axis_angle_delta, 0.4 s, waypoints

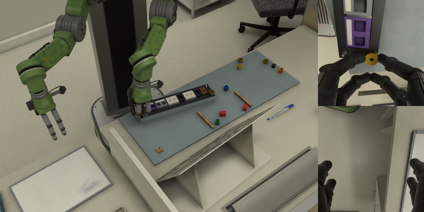R 407 -428 92, 0 0 -100, 97 25 0, 126, tips 18 -74 147, 18 74 147, -18 74 147, -18 -74 147. L 471 -104 68, 1 -13 -99, 100 5 0, 17, tips 19 17 146, 18 -16 146, -18 -6 144, -18 6 144. Base. Camera 1370 -361 1129, -63 24 -74, 37 93 -2

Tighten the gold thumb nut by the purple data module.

right position: 0.0 0.0 0.0; rotation: -0.97 -0.23 0.04 0.3; index: 0.0 0.0 0.0; middle: 0.0 0.0 0.0; ring: 0.0 0.0 0.0
left position: 0.2 -0.1 0.0; rotation: -0.06 0.01 1.00 4.9; gripper: 2.1; thumb: 0.0 0.1 0.0; index: 0.0 -0.2 0.0; middle: 0.0 -0.2 0.0; ring: 0.0 0.3 -0.1
base: 0.0 0.0 0.0
